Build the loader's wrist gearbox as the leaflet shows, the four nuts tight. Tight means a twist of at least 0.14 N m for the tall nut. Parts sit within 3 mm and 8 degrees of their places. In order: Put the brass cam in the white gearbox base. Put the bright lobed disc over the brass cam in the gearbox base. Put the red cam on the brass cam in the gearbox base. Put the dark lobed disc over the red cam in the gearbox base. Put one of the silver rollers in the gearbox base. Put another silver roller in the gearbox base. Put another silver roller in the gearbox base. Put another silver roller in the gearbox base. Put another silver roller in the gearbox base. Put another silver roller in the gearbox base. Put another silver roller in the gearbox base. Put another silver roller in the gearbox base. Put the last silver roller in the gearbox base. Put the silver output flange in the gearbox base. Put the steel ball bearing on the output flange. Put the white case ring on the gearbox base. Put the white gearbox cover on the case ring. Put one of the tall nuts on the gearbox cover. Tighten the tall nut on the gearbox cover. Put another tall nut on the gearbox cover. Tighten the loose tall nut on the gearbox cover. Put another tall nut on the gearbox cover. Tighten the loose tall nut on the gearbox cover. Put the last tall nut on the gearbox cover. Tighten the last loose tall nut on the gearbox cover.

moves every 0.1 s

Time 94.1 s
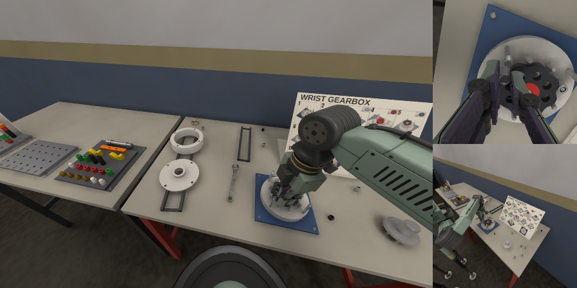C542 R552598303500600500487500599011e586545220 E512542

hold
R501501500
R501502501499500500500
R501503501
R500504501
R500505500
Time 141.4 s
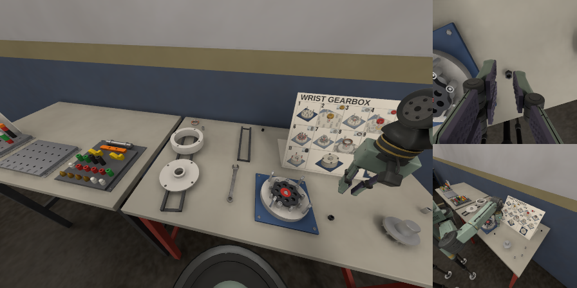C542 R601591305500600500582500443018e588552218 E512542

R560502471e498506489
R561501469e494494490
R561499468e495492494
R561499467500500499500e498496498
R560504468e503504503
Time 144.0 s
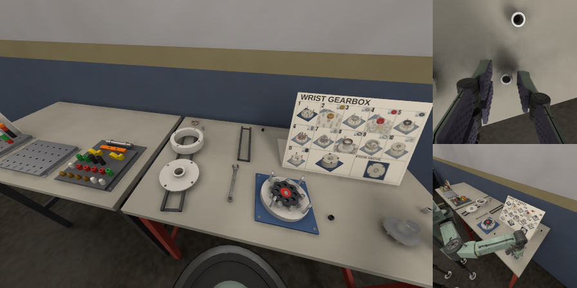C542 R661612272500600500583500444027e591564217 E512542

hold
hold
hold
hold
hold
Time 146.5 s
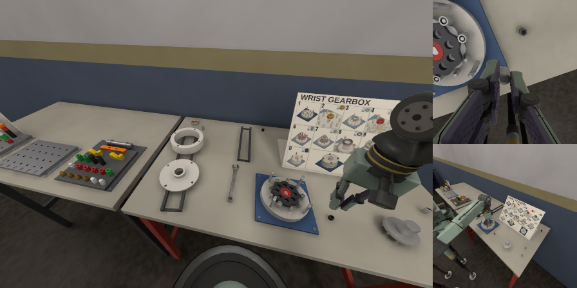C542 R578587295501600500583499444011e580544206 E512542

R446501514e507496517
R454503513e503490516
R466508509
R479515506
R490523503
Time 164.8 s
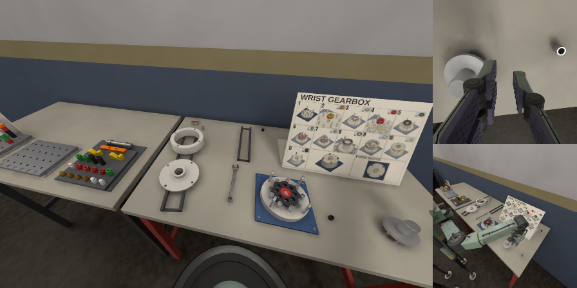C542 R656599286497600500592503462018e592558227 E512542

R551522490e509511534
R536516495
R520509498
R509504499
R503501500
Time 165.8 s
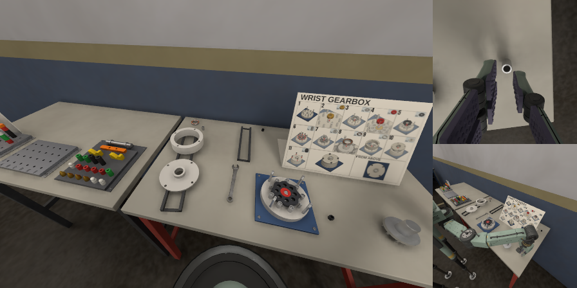C542 R672606283500600500592500462018e595562238 E512542

R503506500500500500500
R503510500
R502513501
R501514500
R500511500
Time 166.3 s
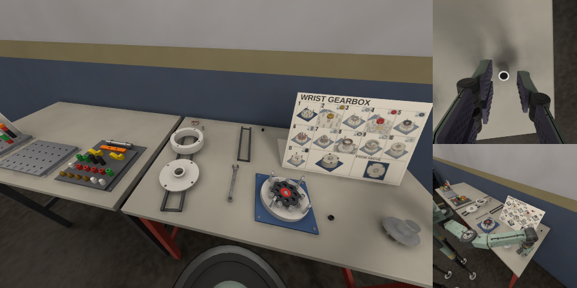C542 R673610283500600500592500462027e596564239 E512542

R500507500
hold
R500501500
hold
hold
R500500500500500500473
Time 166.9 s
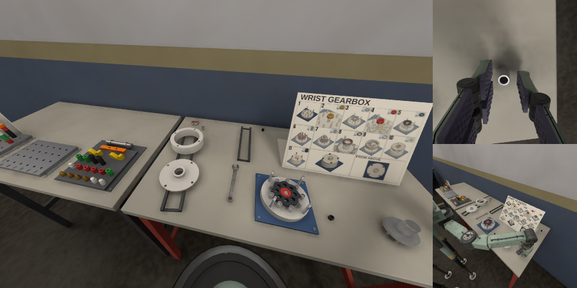C542 R673613283500600500592500462027e596565238 E512542

hold
hold
hold
hold
hold
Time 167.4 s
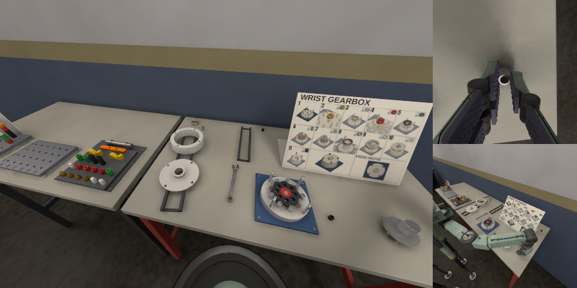C542 R673613283500600500593500462011e596565238 E512542

R500499500
R500498500
R499494501
R496485501
R490475503
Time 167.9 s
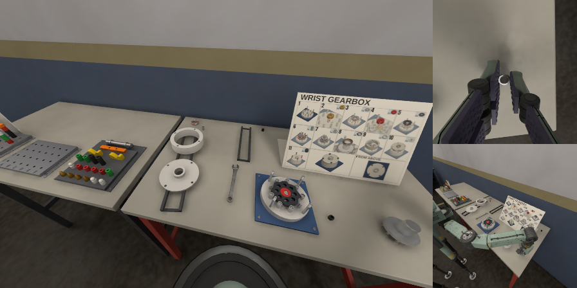C542 R672608284500600500593500462011e596564238 E512542

R477467506500499500500e494481484
R462466511500498500500e492479475
R450467516500497500500e490481471
R444475518500497501500e491487474
R441485518500497502500e492491477
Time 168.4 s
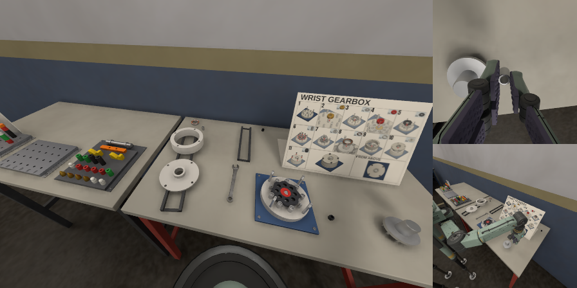C542 R650593291502600500594498466011e592555226 E512542

R439494518500497502500e493496480
R437498519500497502500e494498483
R436499520500497502500e495497488
R435500520501497502500e496496492
R433500521501496501500e497496496
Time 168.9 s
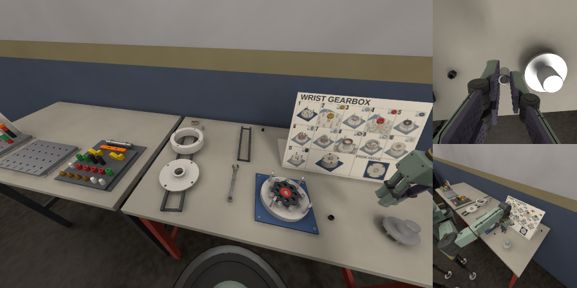C542 R617592300501600500596499471011e588552217 E512542

R435500520500497501500e499495501
R434500520500497502500e500493505
R435500519500497502500e501493509
R437499519500497501500e502493514
R438499520500497501500e502490519
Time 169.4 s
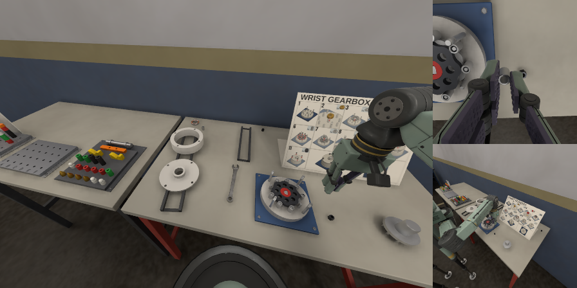C542 R584592310501600500597499476011e588549221 E512542

R439499520500497501500e502487523
R438500519501496502500e501486526
R440501517
R449502515500498501500e504497530
R459504513500498501500e508508532
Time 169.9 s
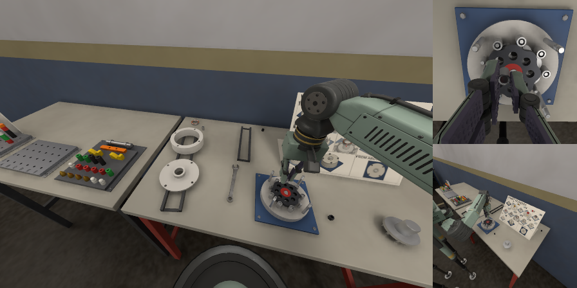C542 R556592318501600500598499481011e589542234 E512542

R474510509500498501500e508512522
R487515504
R495515500
R498510500
R500505500
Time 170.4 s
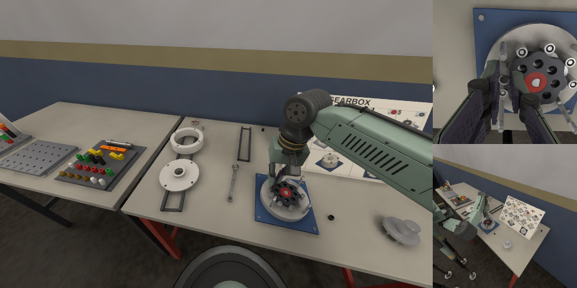C542 R550598320500600500598500482011e591547240 E512542

hold
hold
hold
R500500499501500501500
R500501498503500503500
R500504497503500503500
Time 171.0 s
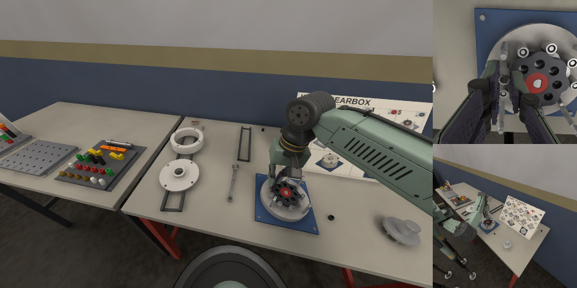C542 R550599319498600503598503482011e592548238 E512542

R500506498
R500506500
R500506501
R500500500
hold
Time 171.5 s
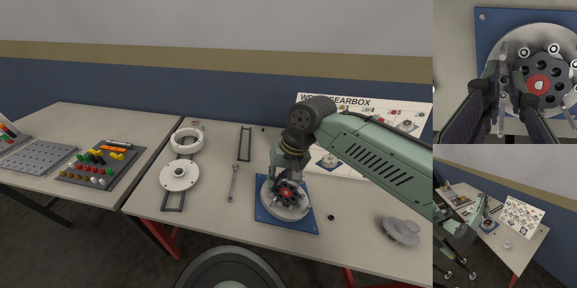C542 R550600319497600503598503482011e592550237 E512542

hold
hold
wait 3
R500498501
R500497501
R501497500501500502500
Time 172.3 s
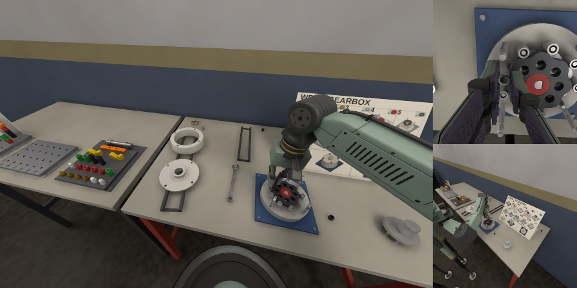C542 R550600319497600503598503482011e592550237 E512542

R501498500502500503500
R501501500
R500504500
R499506500
R499506500
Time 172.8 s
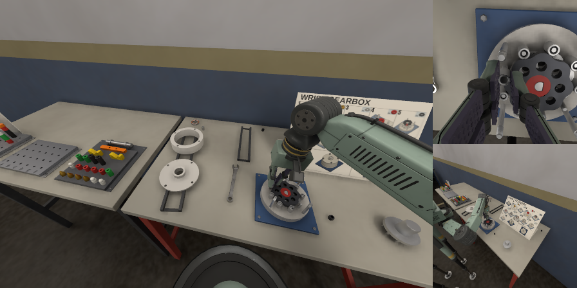C542 R551601319494600505598506482011e593553236 E512542

R499506500
R500505500
R500505500
R500505500500500499500
R500504500
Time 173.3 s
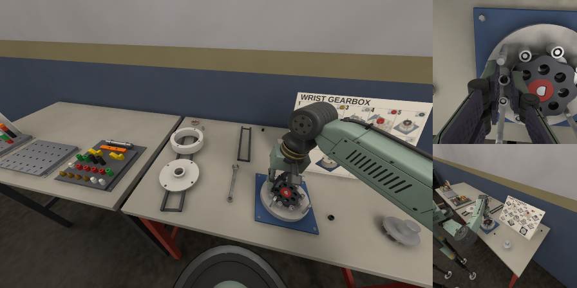C542 R550603319495600505598506482011e593554236 E512542

hold
hold
hold
R500500500499500500514
R500500500499500500506
R500500500500500500500
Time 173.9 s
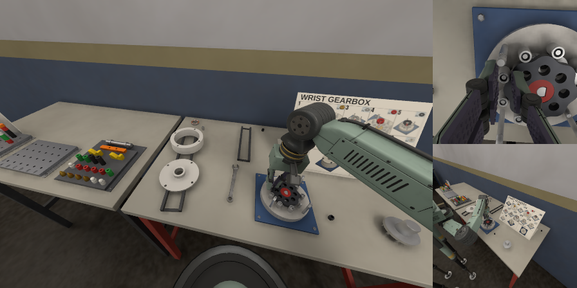C542 R550604319495600504598505482017e593553236 E512542

hold
R500497500
R500493500
R501484500e497491500
R501473500e495485499
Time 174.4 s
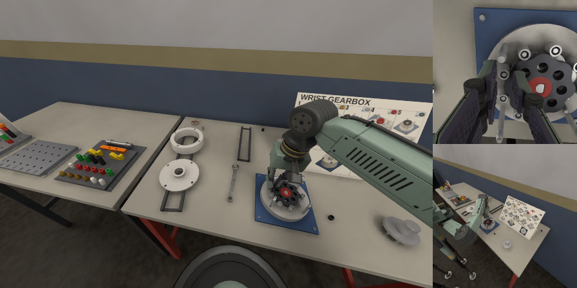C542 R551601319495600504598505482017e593552236 E512542

R498472503
R493480509
R485490521
R478496534499500499500
R472499543e497495559
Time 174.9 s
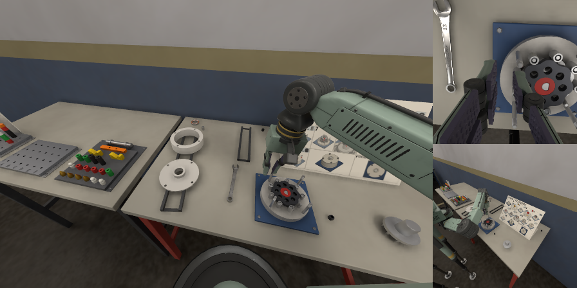C542 R545592327496600504598505482017e591545246 E512542

R467500549e494501567
R465501552500500500500
R463502553500500499500
R463502554e478507567
R464501555500500499500e474510565
